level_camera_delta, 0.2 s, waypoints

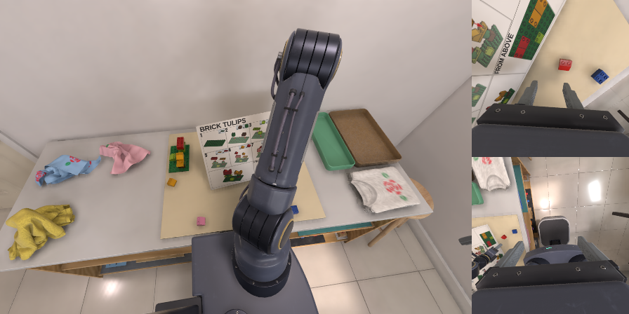R 396 347 15, 0 100 0, 14 0 -99, 110. L 140 728 398, -1 100 0, 68 0 -73, 51. Base. Head 82 55. Camera 832, 0 82 57, 100 0 0

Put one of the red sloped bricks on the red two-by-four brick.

R500500500500500500500 L544541491501504499501 B500500500 E498499
